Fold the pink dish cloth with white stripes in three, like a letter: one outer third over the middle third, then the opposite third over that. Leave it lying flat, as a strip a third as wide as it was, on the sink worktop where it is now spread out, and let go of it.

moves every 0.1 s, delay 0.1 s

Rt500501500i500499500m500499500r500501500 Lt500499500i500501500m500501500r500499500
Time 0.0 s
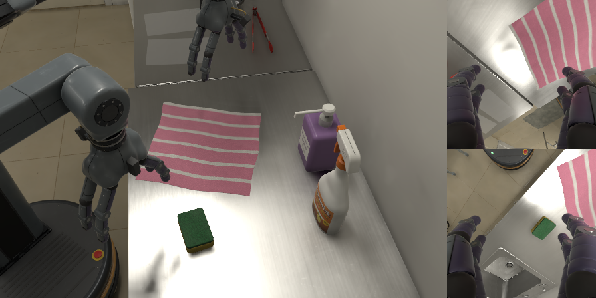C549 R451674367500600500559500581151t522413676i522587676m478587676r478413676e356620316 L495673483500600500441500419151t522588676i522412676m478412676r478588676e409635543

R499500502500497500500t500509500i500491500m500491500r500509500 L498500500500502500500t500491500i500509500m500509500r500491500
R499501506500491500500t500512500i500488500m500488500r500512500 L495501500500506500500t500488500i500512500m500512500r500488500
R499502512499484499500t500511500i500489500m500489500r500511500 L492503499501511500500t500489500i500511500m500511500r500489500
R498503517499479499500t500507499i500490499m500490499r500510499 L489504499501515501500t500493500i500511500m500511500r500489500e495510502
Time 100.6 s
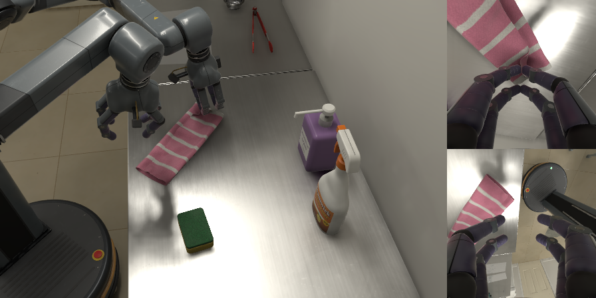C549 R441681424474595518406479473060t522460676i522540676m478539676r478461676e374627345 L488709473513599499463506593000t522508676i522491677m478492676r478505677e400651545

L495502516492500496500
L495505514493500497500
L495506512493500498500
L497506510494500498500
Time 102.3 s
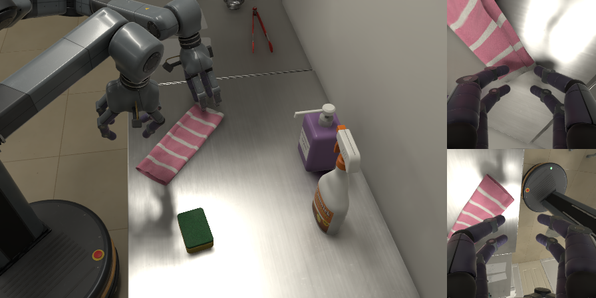C549 R441681424474595517406479473060t522460676i522540676m478539676r478461676e374627345 L486712482521596481465526590051t522535676i522464676m478465676r478532676e378667547

hold
L500499500r500502500
L499497501
L498494502
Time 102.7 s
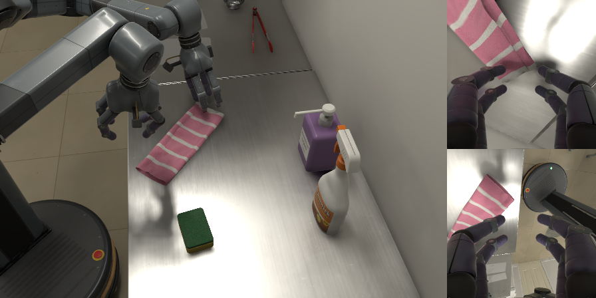C549 R442681424474595517406479473060t522460676i522540676m478539676r478461676e374627345 L486712482521596481465526590060t522540676i522461676m478460676r478539676e378667547

L497490502
L497486502
L497479504e502497502
L496473506
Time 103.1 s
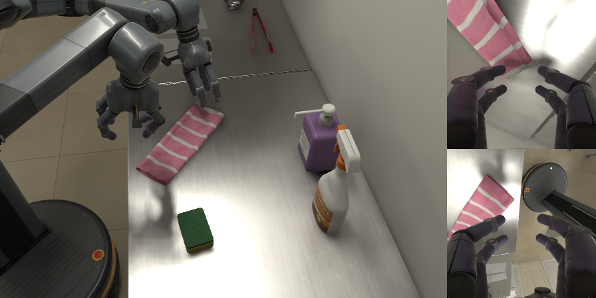C549 R441681424474595517406479473060t522460676i522540676m478539676r478461676e374627345 L484707483521596480465526590060t522540676i522461676m478460676r478539676e378667547

L496466507
L498462508
L498464508
L499469507
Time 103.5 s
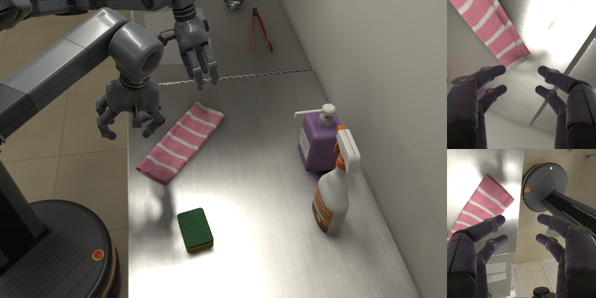C549 R441681424474595517406479473060t522460676i522540676m478539676r478461676e374627345 L483692487521596480465526590060t522540676i522461676m478460676r478539676e379667547

L500476505
L500483504
L500492502
hold
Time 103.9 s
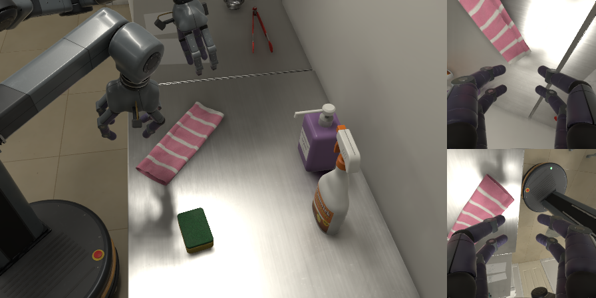C549 R442681424474595517406479473060t522460676i522540676m478539676r478461676e374627345 L483683489521596480465526590060t522540676i522461676m478460676r478539676e382666546

hold
hold
L500499500
hold
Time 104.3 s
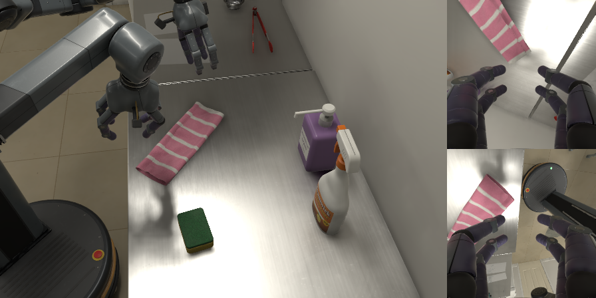C549 R442681424474595517406479473060t522460676i522540676m478539676r478461676e374627345 L483683489521596481465526590060t522540676i522461676m478460676r478539676e382666546

hold
hold
hold
hold
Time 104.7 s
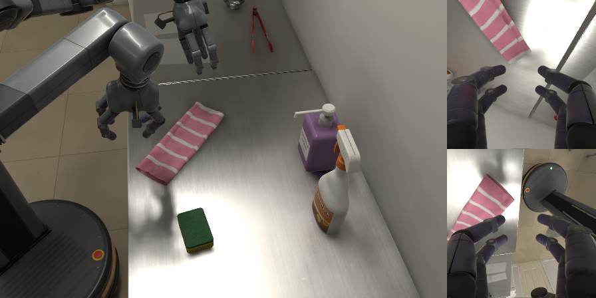C549 R441681424474595517406479473060t522460676i522540676m478539676r478461676e374627345 L483682489521596481465526590060t522540676i522461676m478460676r478539676e382666546

done
